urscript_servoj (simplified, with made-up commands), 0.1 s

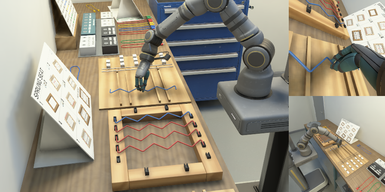R joints 35 35 6 97 46 49 -109, 493 -129 36, 0 0 -100, 68 74 0, 1, tips 13 33 105, 20 47 106, 5 46 106. Torso joints 575. Base. Camera 636 1123 743, -10 -85 -51, -99 13 -2
servoj([0.6085, 0.6181, 0.0992, 1.7014, 0.8020, 0.8558, -1.9068])
rq_move(252)
set_thumb([0.013, 0.033, 0.105])
set_index([0.020, 0.047, 0.106])
set_middle([0.005, 0.046, 0.106])
set_torso([0.575])
set_base([0.000, 0.000, 0.0000])

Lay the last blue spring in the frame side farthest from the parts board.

servoj([0.5912, 0.5574, 0.0985, 1.7214, 0.7882, 0.8748, -1.8604])
rq_move(254)
set_thumb([0.013, 0.037, 0.104])
set_index([0.020, 0.045, 0.105])
set_middle([0.005, 0.044, 0.105])
set_base([0.000, 0.000, 0.0002])
